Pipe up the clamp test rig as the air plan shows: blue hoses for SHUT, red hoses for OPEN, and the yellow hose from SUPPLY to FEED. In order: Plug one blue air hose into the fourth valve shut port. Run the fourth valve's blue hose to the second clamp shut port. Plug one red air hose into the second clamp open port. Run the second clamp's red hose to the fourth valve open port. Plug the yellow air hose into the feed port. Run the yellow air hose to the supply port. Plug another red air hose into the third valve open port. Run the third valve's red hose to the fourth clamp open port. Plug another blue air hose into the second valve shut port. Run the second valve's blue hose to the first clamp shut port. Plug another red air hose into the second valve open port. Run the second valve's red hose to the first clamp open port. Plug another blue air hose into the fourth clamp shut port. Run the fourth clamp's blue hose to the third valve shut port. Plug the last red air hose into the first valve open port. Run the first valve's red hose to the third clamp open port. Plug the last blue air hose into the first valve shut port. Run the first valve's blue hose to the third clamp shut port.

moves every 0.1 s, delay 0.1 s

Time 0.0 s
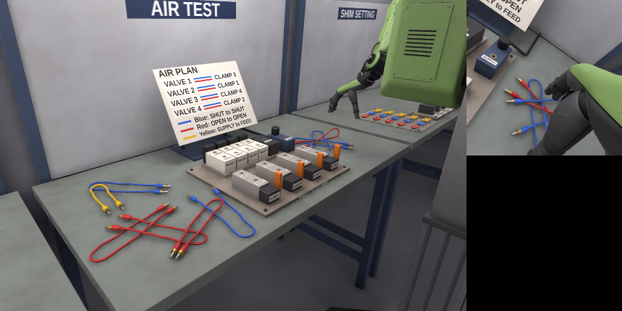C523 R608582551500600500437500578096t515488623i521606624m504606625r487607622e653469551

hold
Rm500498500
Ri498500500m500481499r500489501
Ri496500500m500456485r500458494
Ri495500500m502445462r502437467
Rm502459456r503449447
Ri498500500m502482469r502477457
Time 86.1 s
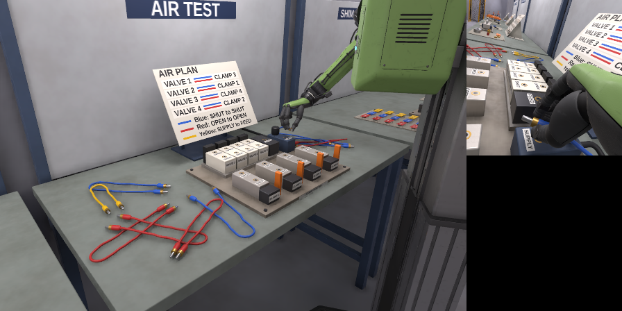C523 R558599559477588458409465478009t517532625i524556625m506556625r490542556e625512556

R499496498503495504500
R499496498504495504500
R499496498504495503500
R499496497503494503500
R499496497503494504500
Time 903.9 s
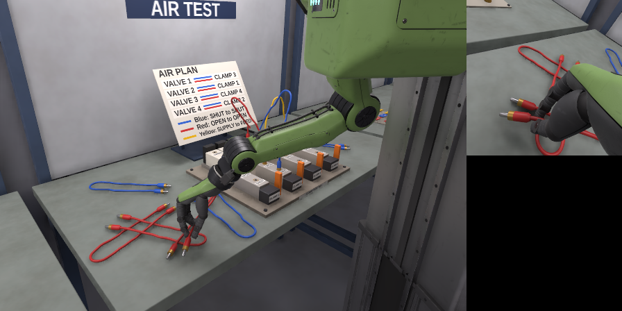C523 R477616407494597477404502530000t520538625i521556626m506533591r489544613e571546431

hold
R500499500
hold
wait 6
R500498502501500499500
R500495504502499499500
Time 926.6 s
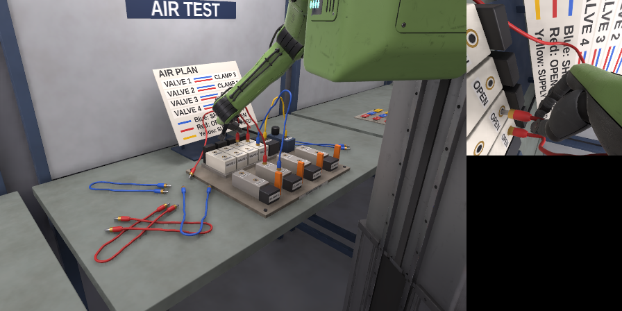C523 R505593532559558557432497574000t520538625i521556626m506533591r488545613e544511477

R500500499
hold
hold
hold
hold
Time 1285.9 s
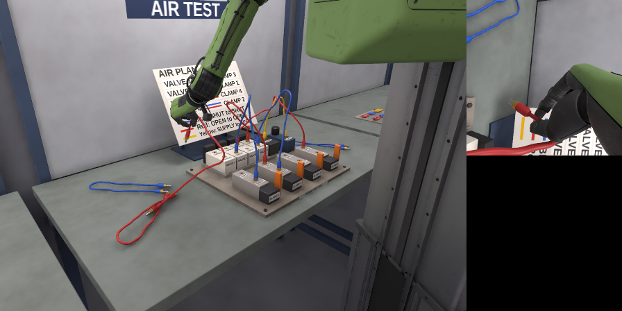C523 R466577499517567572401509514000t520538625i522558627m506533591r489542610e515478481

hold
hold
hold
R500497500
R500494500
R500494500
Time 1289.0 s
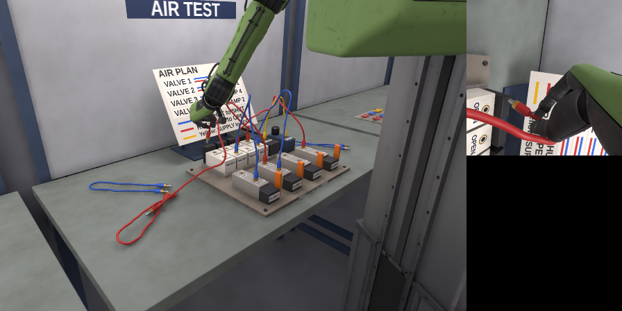C523 R482582511530563572405518524000t520538625i522558627m506533591r489542610e527482482

R508503506501502499500
R509503506
R509503506501501499500
R508503506501502499500
R508503506501502499500
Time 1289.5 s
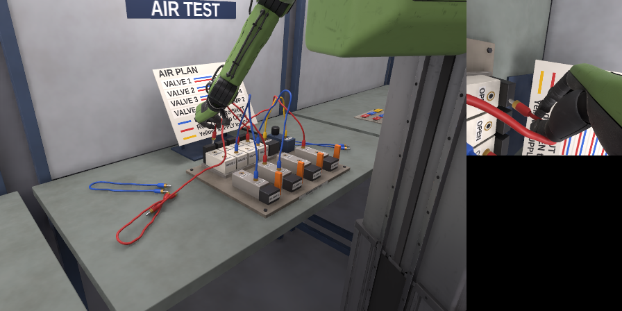C523 R486583515534561572406520527000t520538625i522558627m506533591r489542610e530484482

R508502506501502499500
R508503506501502500500
R508503506500503500500
R508503506500503500500
R508503506501503500500
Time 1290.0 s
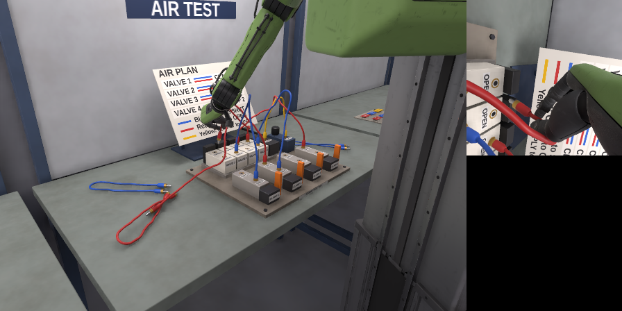C523 R491585518537560571407520532000t520538625i522558627m506533591r489542610e533487482

R507503505501503500500
R507503504500503501500
R508503504500503501500
R508503504500503500500
hold
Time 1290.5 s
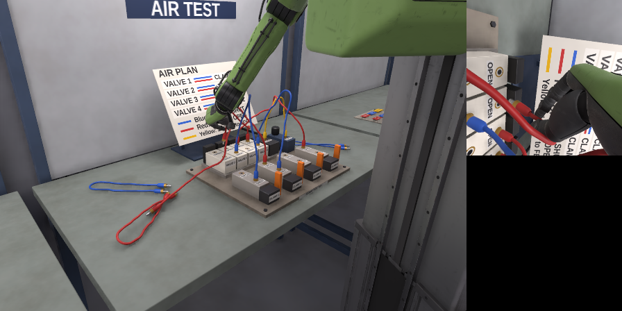C523 R495587521541559569409519538000t520537625i522558627m506533591r489542610e536490481

hold
R500500499500500500500
hold
hold
hold
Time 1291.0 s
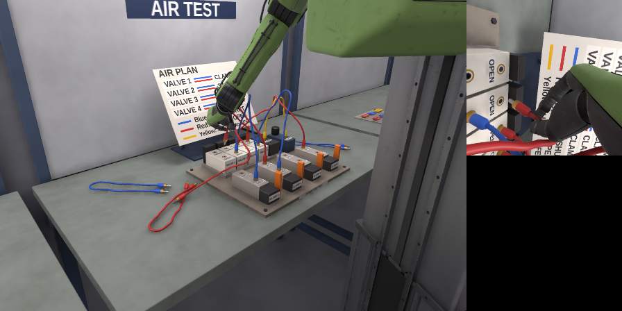C523 R496587521542559569410519539000t520538625i522558627m506533591r489542610e537490481

hold
hold
hold
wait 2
R500500500500499499500
R500500501500498499500
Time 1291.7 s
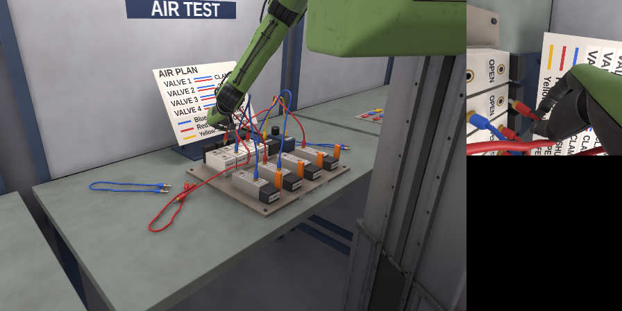C523 R496587521542559569410519538000t520538625i522558627m506533591r489542610e537490481

R500501501499497498500
R500501501499496497500
R501501501499496497500
R501501501499496497500
R500501500499496497500
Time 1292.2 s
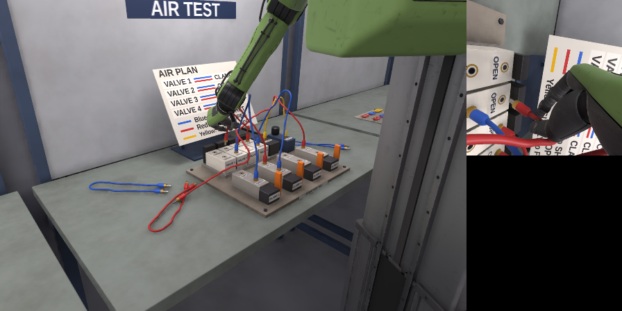C523 R496588522540558571408524532000t520538625i522558627m506533591r489542610e537489481

R499501500499496497500
R499502500499496497500
R499502499499496497500
R499501499499496497500
R499501500499496497500
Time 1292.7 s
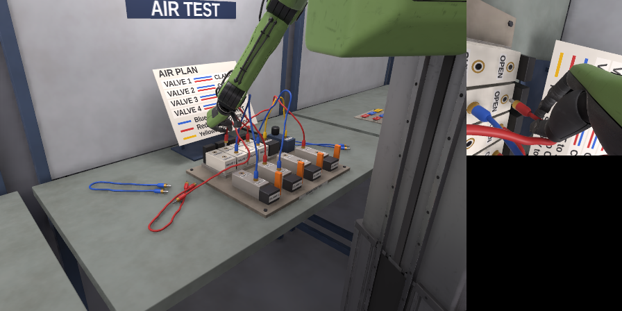C523 R495589522538557573408530525000t520538625i522558627m506533591r489542610e536489481

R499502500499496497500
R499502500499497497500
R499501500500497498500
R500500500500496497500
R500500500
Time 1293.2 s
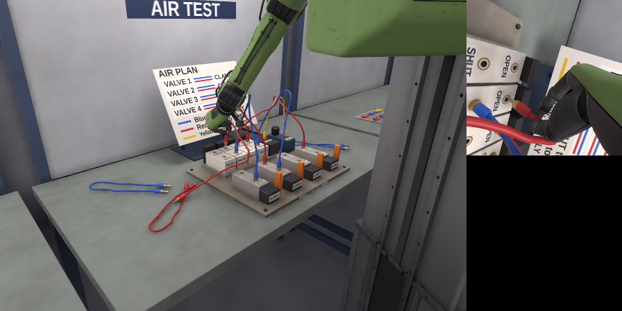C523 R495589522536556575408535518000t520538625i522558627m506533591r489542610e536489481

R500500500500498498500
R500501500500498498500
R500500500500498499500
hold
hold
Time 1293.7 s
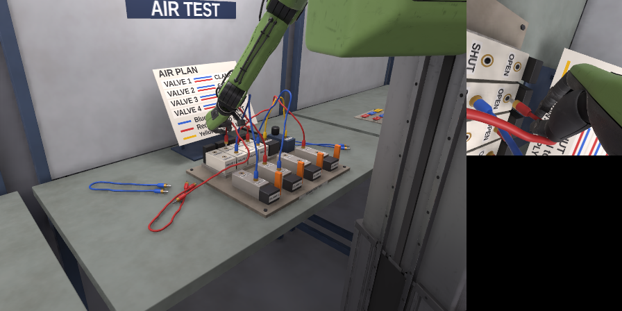C523 R495589523535555576409538514000t520538625i522558627m506533591r489542610e536489481

hold
hold
R501502499500500500500
R502503499
R501503499500501500500
R501504499
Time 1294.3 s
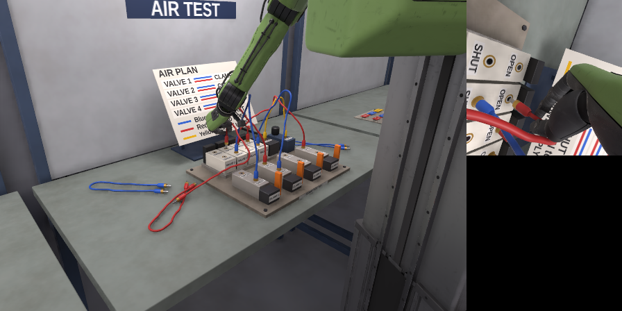C523 R495590522535555576409538515000t520538625i522558627m506533591r489542610e537490481

R500504499
R500502499
R500501500
hold
hold
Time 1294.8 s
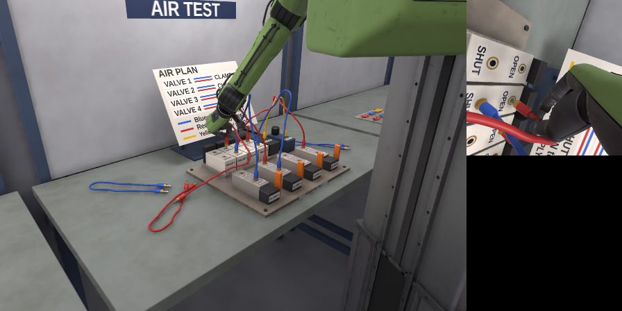C523 R495592522536555576409538515000t520538625i522558627m506533591r489542610e539493480

hold
Rt500509497i499494498
hold
hold
hold
hold
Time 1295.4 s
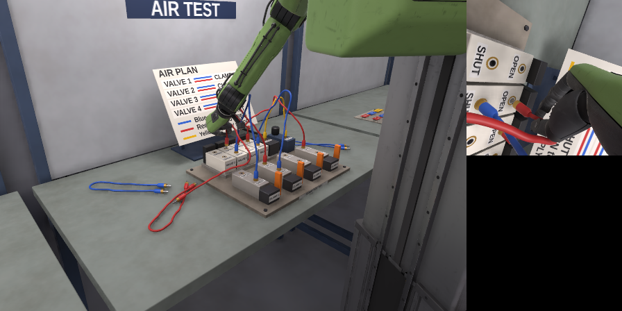C523 R495592522536555576409538515000t520539624i521557627m506533591r489542610e539493480

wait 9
R501501499
R501505499e500505500
R500508500e499508500
R500507500i500494498
hold
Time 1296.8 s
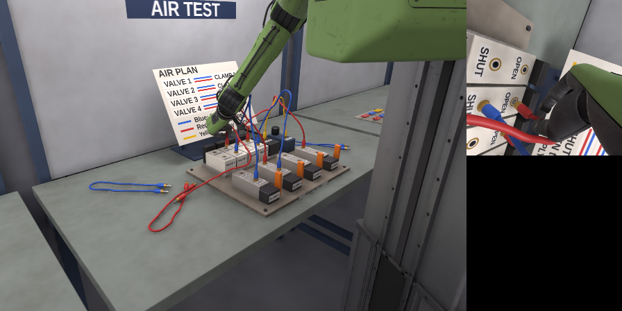C523 R495593522536555576409538516000t520539624i521557626m506533591r489542610e539494480

hold
hold
hold
R500501500500501501500i500494497
R500502501500503502500
R500502501500504503500i500493497
